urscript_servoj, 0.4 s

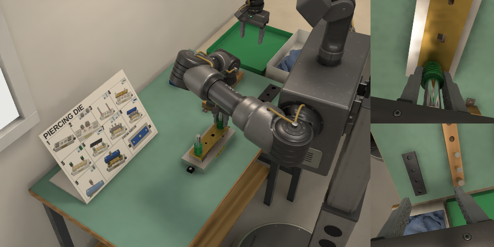R joints 137 55 -126 132 -77 22 -100, 391 -370 1157, 0 0 -100, 99 -16 0, 70. L joints 94 -18 -115 91 -64 3 102, 393 -92 936, 0 0 -100, 99 -13 0, 31. Torso joints 828. Base. Camera -41 1043 2119, 33 -63 -70, -89 -45 -2
servoj([2.3949, 0.9686, -2.1906, 2.3013, -1.3495, 0.3839, -1.7508]) # right
rq_move(93) # right
servoj([1.6374, -0.3117, -2.0120, 1.5948, -1.1085, 0.0497, 1.7731]) # left
rq_move(184) # left
set_torso([0.828])
set_base([0.000, 0.000, 0.0000])

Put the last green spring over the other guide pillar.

servoj([2.3949, 0.9691, -2.1906, 2.3010, -1.3498, 0.3837, -1.7602]) # right
rq_move(75) # right
servoj([1.6331, -0.3123, -2.0151, 1.5924, -1.1068, 0.0478, 1.7715]) # left
rq_move(150) # left
set_base([0.000, 0.000, 0.0003])
